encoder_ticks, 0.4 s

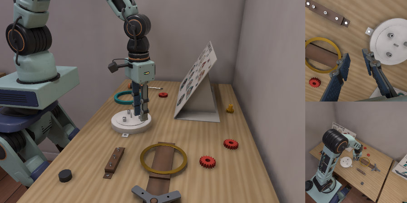R joints 12 24 6 121 -4 35 -45, 431 -47 117, 0 0 -100, -67 74 1, 35. Torso joints 355. Base. Camera 600 -701 466, -17 89 -42, 98 19 -1
2188,2321,2120,3429,2002,2448,1536,35,355,0,0,2048

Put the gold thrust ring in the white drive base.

2270,2371,2152,3376,1960,2452,1336,35,355,0,0,2048
